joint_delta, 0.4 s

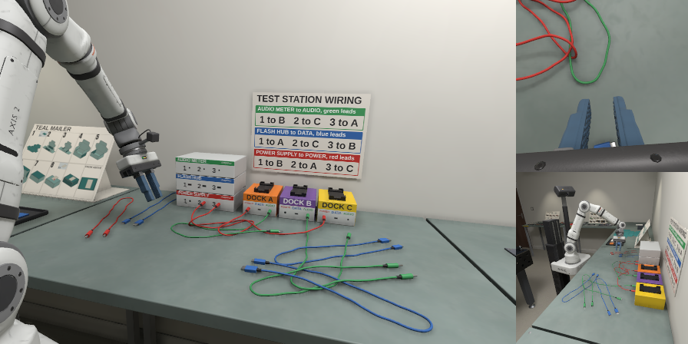R joints -29 20 106 -26 68 126, 505 138 99, 4 -44 -89, -100 -10 0, 24. Torso joints 400. Base. Camera -42 -416 324, 90 39 -20, 40 -92 4

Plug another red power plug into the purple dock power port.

R448534463620606771500 B500500500
